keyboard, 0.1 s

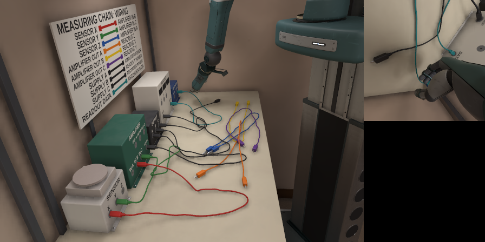R 52 472 1369, 5 45 89, -71 65 -28, 25, tips 15 27 124, 23 67 126, 6 67 126. Base. Camera 567, -4 44 90, 100 9 0

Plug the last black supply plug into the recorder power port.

> d6 s2 k2 e5 j3 x1
